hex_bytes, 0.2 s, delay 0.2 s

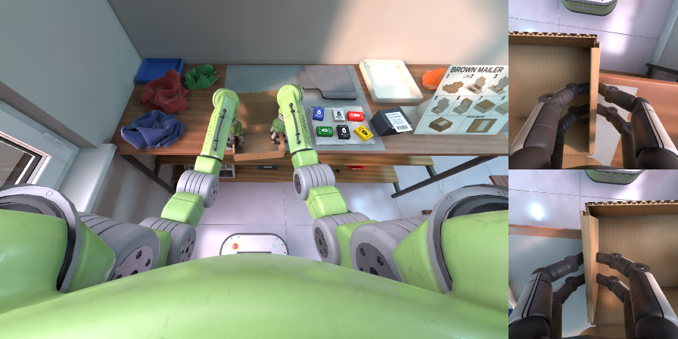R 125 685 491, 0 100 0, -100 0 -10, 8, tips 18 -15 144, 18 10 142, -18 10 142, -18 -15 143. L -95 685 471, 1 100 1, -100 1 -9, 3, tips 18 10 144, 18 -9 144, -18 -10 144, -18 9 144. Base. Head 0 64. Camera 725, 0 90 44, 100 0 0

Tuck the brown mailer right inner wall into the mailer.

7FF806810800800800FFF80080080080081380D80080E80F800800800800800800800800800FFF800800800800800800800800800800800800800800800800800
